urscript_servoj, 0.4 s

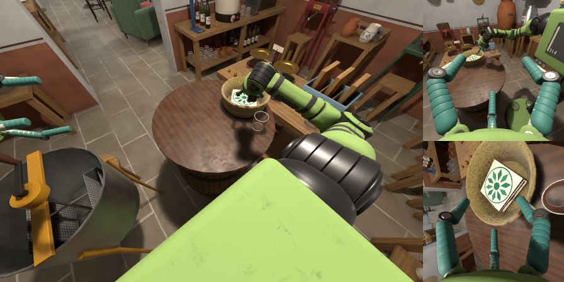R joints -12 65 17 123 30 -89 -85, 440 -518 180, 48 -50 -72, -87 -34 -35, 90. L joints 54 33 -23 90 -48 88 -27, 448 78 403, -29 -95 -9, -88 22 42, 102. Torso joints 831. Camera 106 -43 597, 44 -34 -83, -61 -79 0
servoj([-0.2018, 1.1302, 0.2955, 2.1498, 0.5263, -1.5462, -1.4922]) # right
rq_move(31) # right
servoj([0.9392, 0.5774, -0.3947, 1.5660, -0.8392, 1.5309, -0.4637]) # left
rq_move(0) # left
set_torso([0.831])

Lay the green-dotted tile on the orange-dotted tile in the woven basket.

servoj([-0.3139, 1.0944, 0.3723, 2.3158, 0.3738, -1.5869, -1.4431]) # right
servoj([0.9393, 0.5774, -0.3950, 1.5660, -0.8404, 1.5299, -0.4635]) # left
